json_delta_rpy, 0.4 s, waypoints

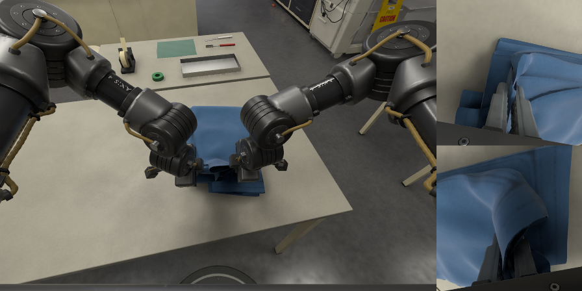R 462 -63 85, 37 14 -92, -93 -4 -38, 11. L 451 76 79, 38 -11 -92, 93 4 38, 7. Base. Head 0 52. Camera 126 0 625, 62 0 -79, 0 -100 0

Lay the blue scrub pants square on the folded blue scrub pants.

{"right": {"position": {"x": -3.4, "y": 0.0, "z": -1.1}, "rotation": {"roll": 0.0, "pitch": 1.5, "yaw": 0.0}, "grip": 0.28}, "left": {"position": {"x": -1.5, "y": 0.1, "z": 0.9}, "rotation": {"roll": 0.0, "pitch": 1.5, "yaw": 0.0}, "grip": 0.17}}
